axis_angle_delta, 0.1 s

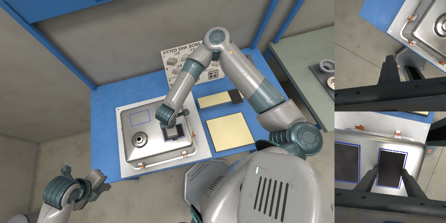R 431 17 186, 0 0 -100, -90 43 0, 69. L 400 401 308, 0 0 -100, 24 -97 0, 0. Base. Camera 199 104 1018, 38 -15 -91, -63 -77 -13

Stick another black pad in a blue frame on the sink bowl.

right position: 0.0 0.0 -0.1; rotation: -0.96 -0.03 0.29 0.1; gripper: 9.0
left position: 0.0 0.0 0.0
base: 0.0 0.0 0.0
